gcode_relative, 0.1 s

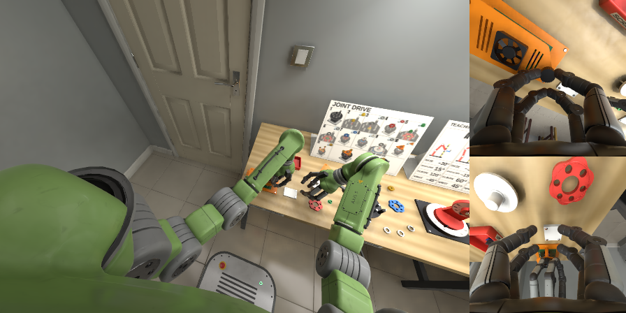R 517 -161 61, -1 46 -89, -100 -3 0, 32, tips 19 -24 147, 18 24 146, -18 24 146, -18 -24 147. L 507 -34 59, -6 -4 -100, 53 -85 0, 17, tips 19 16 145, 18 -17 146, -18 -5 145, -18 4 145. Base. Camera 105 26 699, 58 22 -79, 35 -94 0

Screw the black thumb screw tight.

T1 G91 G1 X0.0 Y0.0 Z0.0 A0.0 B0.0 C0.0 S52.5
T1 M100 (thumb) 0.0 -2.5 0.0
T1 M100 (index) 0.0 2.5 0.0
T1 M100 (middle) 0.0 2.5 0.0
T1 M100 (ring) 0.0 -2.5 0.0
T2 G91 G1 X0.0 Y0.0 Z0.0 A0.0 B0.0 C0.0 S13.0
T2 M100 (thumb) 0.1 8.1 3.0
T2 M100 (index) 0.0 -12.6 5.1
T2 M100 (middle) 0.0 -11.6 6.1
T2 M100 (ring) 0.0 11.6 6.1
